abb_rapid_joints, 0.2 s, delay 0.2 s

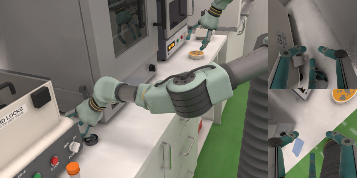R joints 116 55 -125 130 -132 70 53, 479 -251 159, 43 7 -90, -89 -13 -43, 87, tips 0 -51 147, 44 25 147, -45 26 147. L joints 67 44 -77 61 -138 46 -71, 736 412 37, 68 5 -73, 6 -100 -2, 40, tips 0 28 147, 24 -14 146, -24 -14 147. Torso joints 406. Camera 151 970 582, 45 -76 -47, -88 -47 -9
T_ROB_R: MoveAbsJ [116.2,55.3,-125.5,129.7,-132.3,70.0,53.0], vmax, fine, tool0;
T_ROB_R: g_MoveTo 86.7;
T_ROB_R: Set_thumb [0.0,-51.4,146.6];
T_ROB_R: Set_index [44.1,25.4,146.8];
T_ROB_R: Set_middle [-44.7,26.0,146.7];
T_ROB_L: MoveAbsJ [66.5,43.7,-77.2,60.6,-137.5,46.0,-70.6], vmax, fine, tool0;
T_ROB_L: g_MoveTo 39.8;
T_ROB_L: Set_thumb [0.0,27.8,146.7];
T_ROB_L: Set_index [24.2,-13.9,146.4];
T_ROB_L: Set_middle [-24.3,-14.0,146.7];
Set_torso [406.2];

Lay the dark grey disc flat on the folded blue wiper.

T_ROB_R: MoveAbsJ [116.2,55.2,-125.4,129.6,-132.2,70.0,53.0], vmax, fine, tool0;
T_ROB_R: g_MoveTo 86.4;
T_ROB_R: Set_thumb [0.0,-51.6,146.5];
T_ROB_R: Set_index [44.3,25.8,146.7];
T_ROB_R: Set_middle [-44.5,26.0,146.7];
T_ROB_L: MoveAbsJ [65.4,45.2,-77.1,63.6,-139.2,46.2,-68.1], vmax, fine, tool0;
T_ROB_L: g_MoveTo 43.9;
T_ROB_L: Set_thumb [0.0,27.9,146.6];
T_ROB_L: Set_index [24.3,-13.9,146.4];
T_ROB_L: Set_middle [-31.3,-14.6,147.6];
